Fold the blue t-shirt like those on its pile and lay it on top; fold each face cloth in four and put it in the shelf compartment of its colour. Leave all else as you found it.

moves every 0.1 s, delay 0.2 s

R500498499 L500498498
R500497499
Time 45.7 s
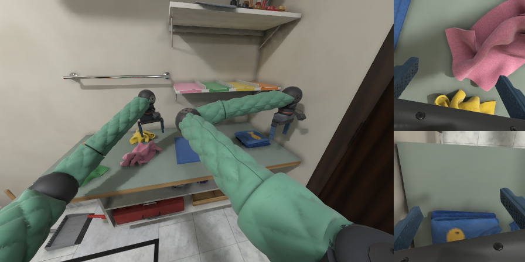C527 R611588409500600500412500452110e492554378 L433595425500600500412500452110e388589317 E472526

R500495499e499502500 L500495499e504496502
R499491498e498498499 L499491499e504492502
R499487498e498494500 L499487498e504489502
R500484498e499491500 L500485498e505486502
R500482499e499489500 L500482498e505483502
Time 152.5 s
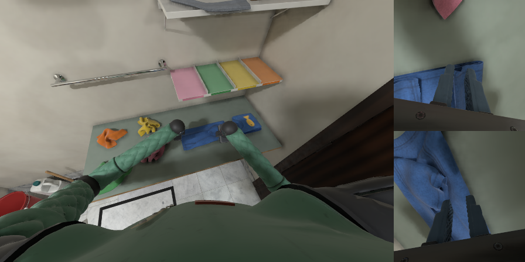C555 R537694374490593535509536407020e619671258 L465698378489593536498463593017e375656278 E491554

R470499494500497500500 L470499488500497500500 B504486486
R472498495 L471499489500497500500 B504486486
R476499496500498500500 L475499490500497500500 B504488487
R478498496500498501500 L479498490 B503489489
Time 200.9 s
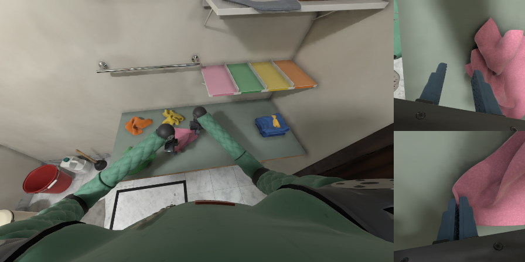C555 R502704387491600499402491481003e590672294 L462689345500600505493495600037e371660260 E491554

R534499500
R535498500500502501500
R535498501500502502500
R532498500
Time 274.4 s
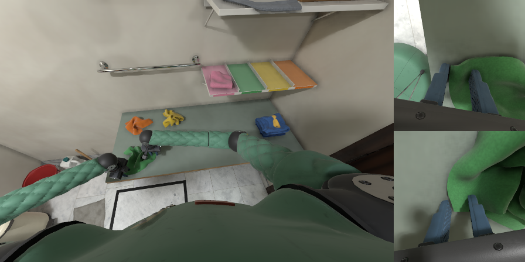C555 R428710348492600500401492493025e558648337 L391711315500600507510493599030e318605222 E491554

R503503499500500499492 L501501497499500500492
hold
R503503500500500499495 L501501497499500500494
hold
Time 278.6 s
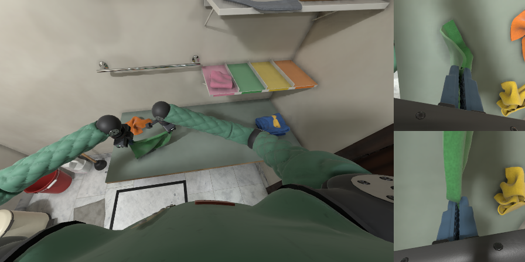C555 R461661366495598520440481577003e584645338 L411660345497598521492479597005e325613247 E491554

R527483520504513503500e516497499 L520483531504498501500
R526484522503511503500e516495500 L521484531504498500500
R526485523502509503500e516494501 L521485531503498500500
R527484524502509503500e516493501 L521484533503499501500
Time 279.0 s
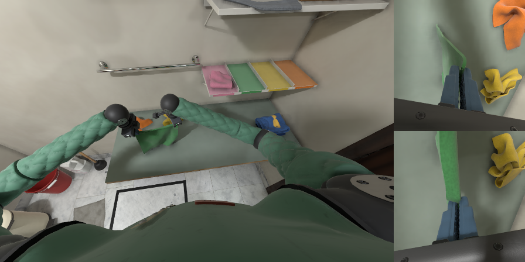C555 R472654375495596526457474586003e591644337 L419654358496596526489474596005e332620260 E491554

R527486525502509503500e516493501 L521485533503499501500
R526486526503509503500 L521486533503499500500
R526487528503508502500 L520488534503499500500
R525488529502508502500 L520489535503499501500
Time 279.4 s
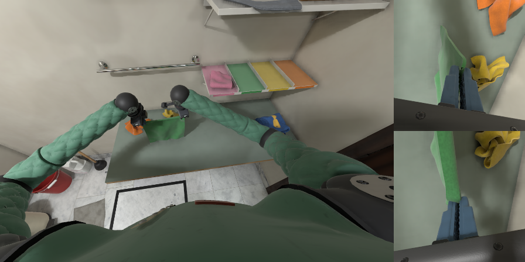C555 R482648385494595529469471591003e598641336 L427648372495595530487470595005e341625275 E491554

R524490529502508503500 L520491535503499501500
R522493526502507502500 L518493531
R518495520502506501500e509494502 L514494524502499500500
R513495515502504501500 L509496517
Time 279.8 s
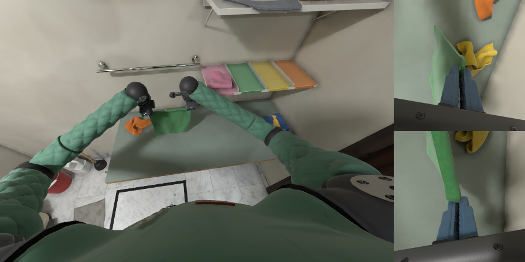C555 R490645395494595532479468592003e602640336 L434645384495594532486467593005e348626285 E491554

R508496508 L504497508
L501498502
hold
hold
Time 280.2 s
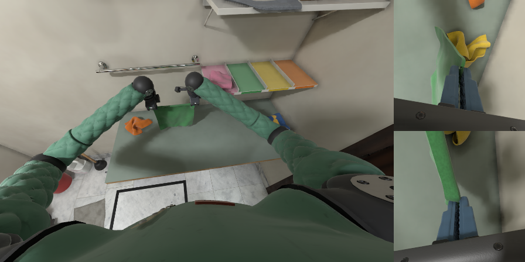C555 R495643402494594534485465593003e605638336 L439643392495594534485466593005e353627292 E491554

R501500499500501500500
hold
hold
hold
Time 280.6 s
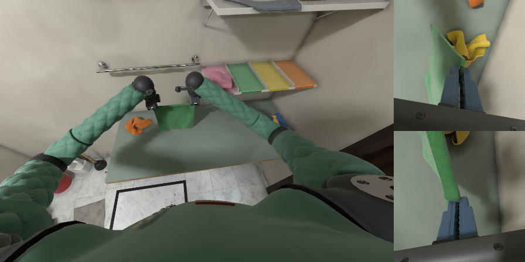C555 R495643402494594534486465593003e605638336 L439643393495594534485466593005e353627292 E491554

hold
hold
hold
hold
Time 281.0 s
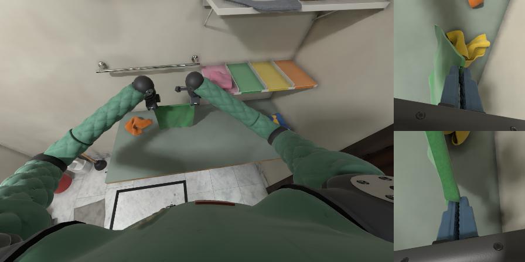C555 R495643402494594534486465593003e605638336 L439643393495594534485466593005e353627292 E491554

hold
hold
hold
hold
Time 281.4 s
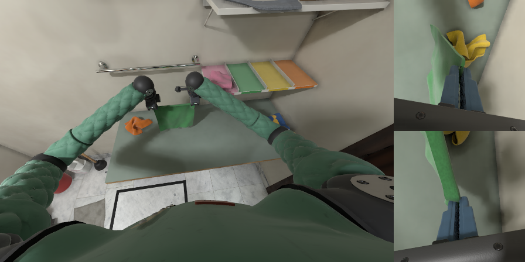C555 R495643402494594534486465593003e605638336 L439643393495594534485466593005e353627292 E491554

hold
hold
hold
hold
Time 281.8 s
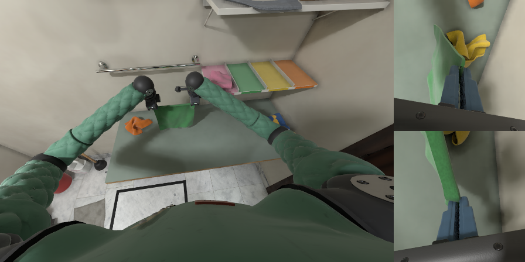C555 R495643402494594534486465593003e605638336 L439643393495594534485466593005e353627292 E491554

hold
hold
hold
hold
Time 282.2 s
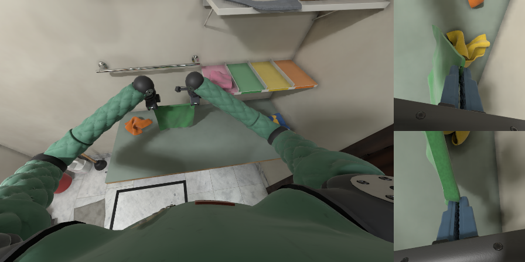C555 R495643402494594534486465593003e605638336 L439643393495594534485466593005e353627292 E491554

hold
hold
hold
hold
